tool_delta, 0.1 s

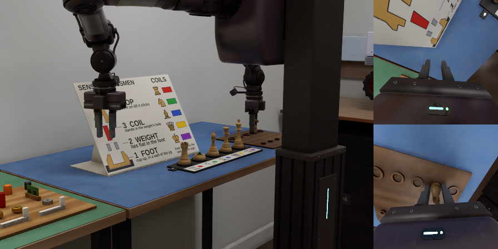R 271 408 2161, 0 100 0, 33 0 94, 30. L -231 302 1520, 0 100 0, 96 0 -29, 28. Base. Camera 429, 0 18 98, 100 0 0

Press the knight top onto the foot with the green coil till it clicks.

R500500500500500500470 L500500500 B500500500
